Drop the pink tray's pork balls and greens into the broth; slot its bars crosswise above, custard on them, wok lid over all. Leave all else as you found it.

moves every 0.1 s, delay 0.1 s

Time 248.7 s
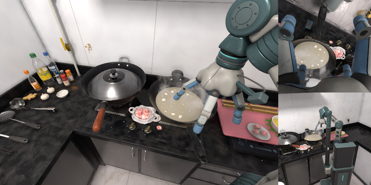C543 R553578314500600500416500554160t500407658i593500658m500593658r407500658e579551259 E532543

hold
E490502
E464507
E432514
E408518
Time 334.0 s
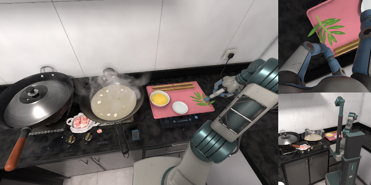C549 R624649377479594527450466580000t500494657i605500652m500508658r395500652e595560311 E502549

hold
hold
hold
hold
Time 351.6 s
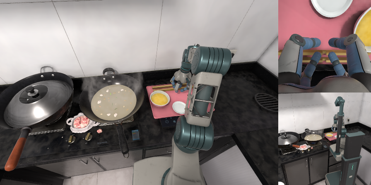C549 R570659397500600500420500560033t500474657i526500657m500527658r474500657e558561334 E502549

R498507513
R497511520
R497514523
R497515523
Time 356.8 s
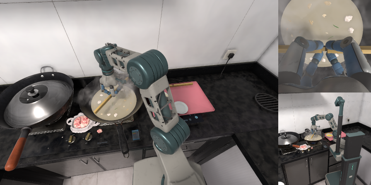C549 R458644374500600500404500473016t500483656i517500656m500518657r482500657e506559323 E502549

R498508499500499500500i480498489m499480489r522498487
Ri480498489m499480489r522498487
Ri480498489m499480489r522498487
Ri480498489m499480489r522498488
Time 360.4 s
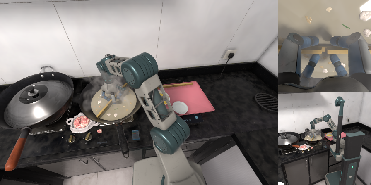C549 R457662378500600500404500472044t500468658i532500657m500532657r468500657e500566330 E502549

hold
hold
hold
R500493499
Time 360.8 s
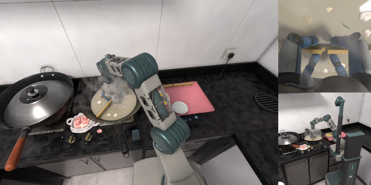C549 R457662378500600500404500472044t500468658i532500657m500532657r468500657e500566330 E502549

R500484499t500499500i502500501m500501501r499500501
R499472500
R501464502500501500500t500497499i503500500m500502500r498500500
R510465503500504500500t500498500i502500500m500502500
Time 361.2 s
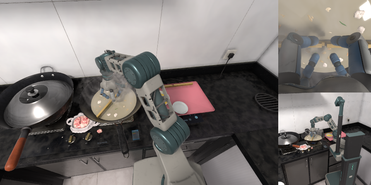C549 R457653378500600500404500472046t500468658i533500658m500533658r467500658e501564328 E502549

R523471505500507500500
R538483509500511500500
R548495511499515500500
R552500513499517500500
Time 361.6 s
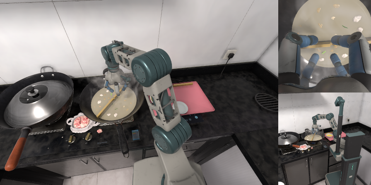C549 R469643381500600501401500485050t500466658i534500657m500534658r466500657e509559325 E502549

R552500513500517499500
R551500513500517499500
R551500514500517500500e521496501
R551500515500517500500
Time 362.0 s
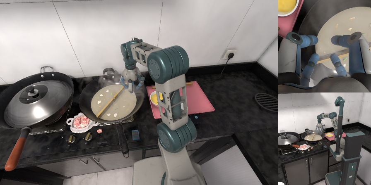C549 R491643387500600500401500510050t500466658i534500657m500534658r466500657e520556325 E502549

R551500514500517500500
R552501514500517500500
R553501514500517499500
R551501515500517499500
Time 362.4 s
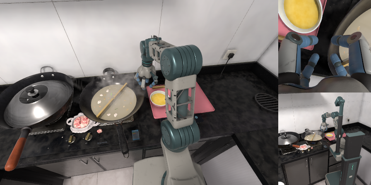C549 R514644393499600500406499535050t500466658i534500657m500534658r466500657e530556326 E502549

R550501515500515500500
R550503514500513500500
R549507512500511500500
R547511512500508500500
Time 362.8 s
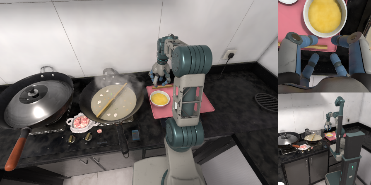C549 R535645399500600500416500555050t500466658i534500657m500534658r466500657e539557330 E502549

R546514512500505500500
R544516512
R543518512
R543519512
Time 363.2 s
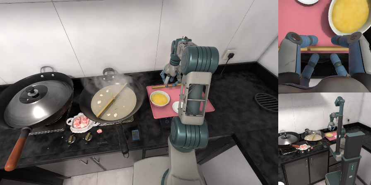C549 R555651404499600499420500560050t500466658i534500657m500534658r466500657e549561335 E502549

R542519510
R534516508
R524511506
R512505504
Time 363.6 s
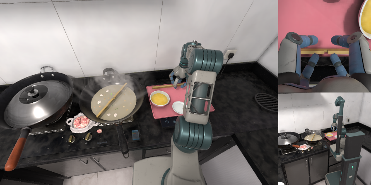C549 R571659408499600499420500560050t500466658i534500657m500534658r466500657e558567341 E502549

hold
R500500500
hold
R500501501
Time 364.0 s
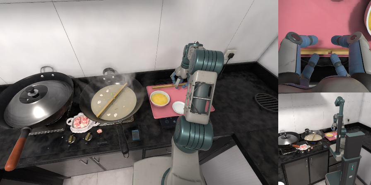C549 R573659408499600500420500560050t500466658i534500657m500534658r466500657e560568342 E502549

R502503505
R505507510
R508512515500501499500
R509515518
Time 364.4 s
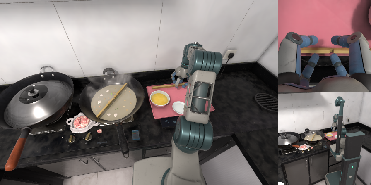C549 R575662411500600500420500560050t500466658i534500657m500534658r466500657e561570345 E502549

R507515515
R506515510
R504512505
R501508501
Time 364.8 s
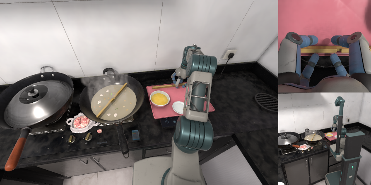C549 R578668417500600499420501560050t500466658i534500657m500534658r466500657e562578350 E502549

R501503497
R501501494
R502500492
R502500490
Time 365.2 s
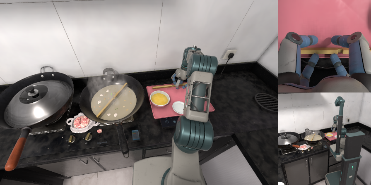C549 R578669416500600500420500560050t500466658i534500657m500535657r466500657e563578350 E502549

R502500488
R502499489
R501499490
R501501493
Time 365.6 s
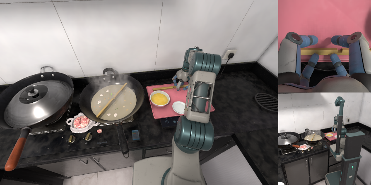C549 R579669411500600500420500561050t500466658i534500657m500535658r466500657e563574347 E502549

R500504496
R500507497
R500506496
R501506493
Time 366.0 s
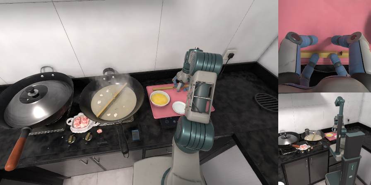C549 R579670410500600501420500560050t500466658i534500657m500534657r466500657e563573347 E502549

R502506491
R502507490
R502507489
R502507487
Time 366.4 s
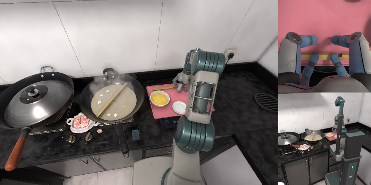C549 R580670407500600502420499560050t500466658i534500657m500535657r466500657e564571345 E502549

R502506488498500500500m500500501r499500501
R501500490t500501500i499500500
R501494492t500505498i494500498m500494498r506500498
R500490496t500504500i496500500m500495500r505500500
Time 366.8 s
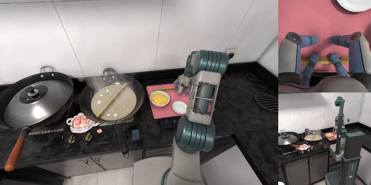C549 R580672402500600500420500560049t500466658i534500657m500534658r465500658e564569343 E502549

R496486499t500504499i494500498m500493498r507500498
R489483498t500502501i498500501m500497501r503500501
R483481498t500502499i497500499m500497499r504500499
R479482498t500507498i491500497m500491497r509500497
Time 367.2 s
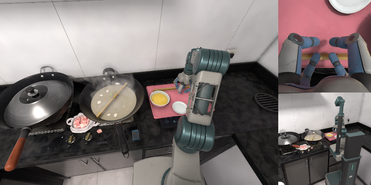C549 R577665401500600500420500561038t500471657i528500657m500528657r472500657e562566340 E502549

R481486499t500502499i498500499m500498499r502500499
R486490499t500505498i492500497m500492497r508500497
R493494499t500499501i501500501m500500501r500500501
Rt500504499i494500498m500493498r507500498
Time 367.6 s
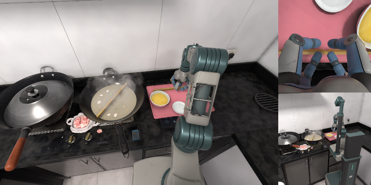C549 R570660400500600500420500561026t500476655i522500654m500522654r479500655e558563337 E502549

Rt500496502i506500503m500506503r493500503
hold
R501501501t500497501i505500502m500505502r495500502
R504504505t500500501i502500501m500502501r498500501
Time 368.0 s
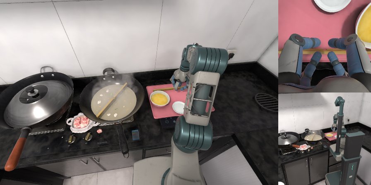C549 R570659400500600500420500560033t500473657i526500657m500525657r474500657e558563337 E502549

R508507511
R513510517
R516512521m500501500
R517514522
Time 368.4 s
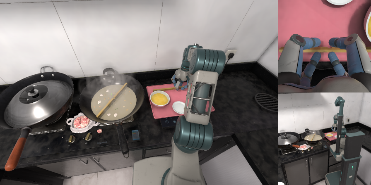C549 R574663406500600499420500560033t500474658i527500657m500526657r474500657e560566341 E502549

R516515520
R510516513
R504516505
R500512501
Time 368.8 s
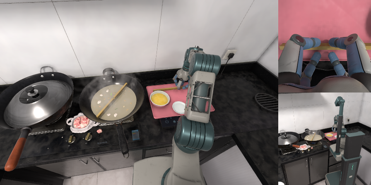C549 R579669413500600499420500560034t500474658i527500657m500527657r473500657e564575348 E502549

R499509500
hold
R500501501
hold
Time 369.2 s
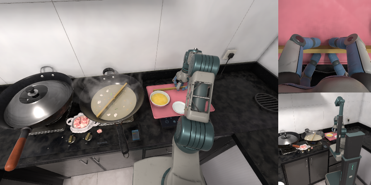C549 R579673413500600500420500560034t500474658i527500657m500527657r473500657e564577349 E502549

R500500500t500507499i495500500m500495500r506500500
Rt500511499i489500500m500489500r511500500
Rt500505500r507500500
Rt500502500i495500500m500495500r502500500
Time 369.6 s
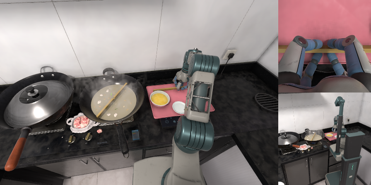C549 R579673413500600500420500561021t500481657i520500657m500521658r479500658e564577349 E502549

R500499500t500503499i497500499m500496498r505500498
R500491500t500509496i489500494m500488493r514500493
R500481500t500514493i481500489m500480488r522500488
R499476500t500515492i478500487m500478487r523500487
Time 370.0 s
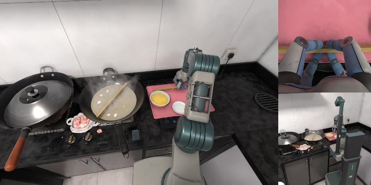C549 R579670413500600500420500561017t500482657i518500657m500519657r481500657e564576349 E502549

R499477500i479500488
R499486500m500480489
R500495499t500513493
hold
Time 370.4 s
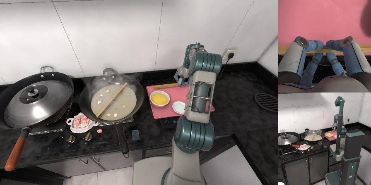C549 R579662413500600500420500560016t500483657i518500657m500518657r482500657e563573347 E502549

hold
R499489500
R497477500
R492467499
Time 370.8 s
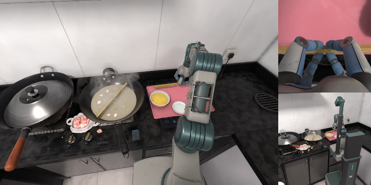C549 R579659413500600500420500561016t500483656i518500657m500518657r482500657e563573346 E502549

R488463497500501500500
R480467493500503500500
R470476488499505500500
R459486483499506500500
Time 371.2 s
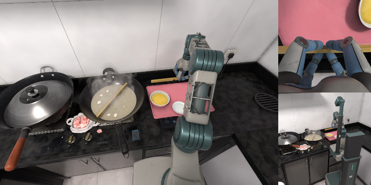C549 R572645411500600501422500563016t500483656i518500657m500518657r482500657e559567342 E502549

R453493481500507500500
R458497483500507501500
R468499486499505501500
R474500489499504500500
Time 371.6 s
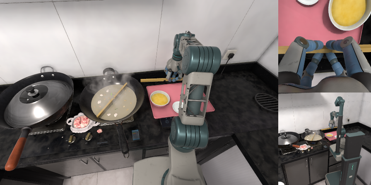C549 R554642404500600501429500570016t500483656i518500657m500518657r482500657e550560334 E502549

R473500489499505500500
R472500489500505501500
R474501489500504501500
R474501489499504500500
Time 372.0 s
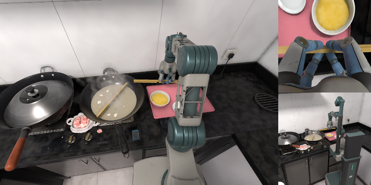C549 R542642399500600501434499575016t500483656i518500657m500518657r482500657e544557330 E502549

R473500489499504500500
R473499489500504500500
R474500488500504500500
R474500488500504500500
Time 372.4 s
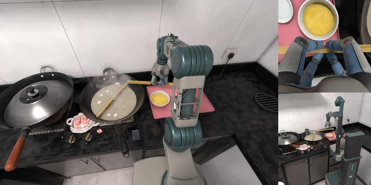C549 R531643394500600500439500579016t500483656i518500657m500518657r482500657e538555326 E502549

R473500489500505501500
R473499489500505501500i480499488r521499488
R473498489499504500500
R473499489499504500500
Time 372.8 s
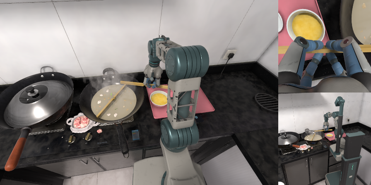C549 R519643389500600500444500583016t500483656i517500657m500518657r482500657e533554323 E502549

R473500488500504500500
R473500488500504500500i480499488r521499488
R473499489500504500500i480499488m499480489r521499488
R474500490500505501500i480499488m499480489r521499488
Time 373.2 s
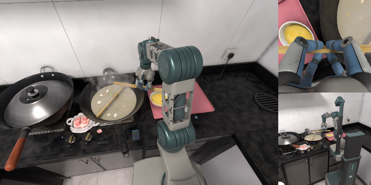C549 R507642385500600500450500586016t500483656i517500656m500518657r482500657e527553320 E502549

R475500490500505501500i480499489m499480489r521499489
R475499489500504500500i480499489m499480489r521499489
R474499489500504500500i480499488m499480489r521499488
R473500489500504500500i480499488m499480489r521499488
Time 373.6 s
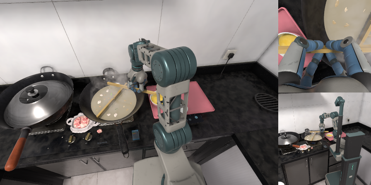C549 R496642380500600500456500590016t500483656i517500656m500518657r482500657e522553317 E502549

R473501489500504500500i480499488m499480489r521499488
R473501488500504500500i480499488m499480489r521499488
R474500488500505501500i480498488m499480489r521498488
R474499489500505501500i480498488m499480489r521498488
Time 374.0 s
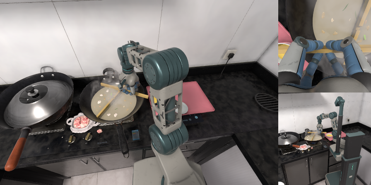C549 R484643375500600500462500592016t500483656i517500656m500518657r482500657e517553315 E502549

R472499489500504500500i480498488m499480489r521498488
R464501485500505500500i480498488m499480489r521498488
R460505483500506500500i480498488m499480489r521498488
R470515487500505500500i480498488m499480489r521498488
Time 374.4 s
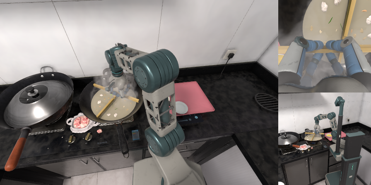C549 R470643369500600500469500595016t500483656i517500656m500518657r482500657e510553314 E502549

R485524494i480498488m499480489r521498488
R496523499500501501500i480498488m499480489r521498488
R499517501i480498488m499480489r521498488
R500510500i480498488m499480489r521498488
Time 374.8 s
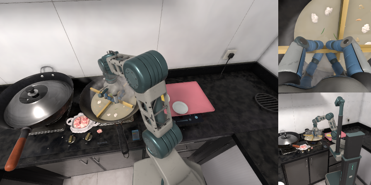C549 R464652367500600500473500596016t500483656i517500656m500518657r482500657e504555315 E502549

Ri480498488m499480489r521498488
Ri480498488m499480489r521498488
Ri480498488m499480489r521498488
R501500501i480498488m499480489r521498488
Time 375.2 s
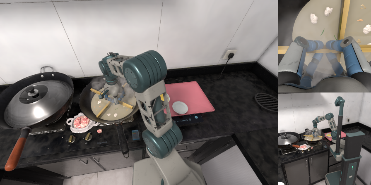C549 R464653367500600500473500596016t500483656i517500656m500518657r482500657e503556316 E502549

R505502505i480498488m499480489r521498488
R509504510i480498488m499480489r521498488
R511505512i480498488m499480489r521498488
R510506511i480498488m499480489r521498488
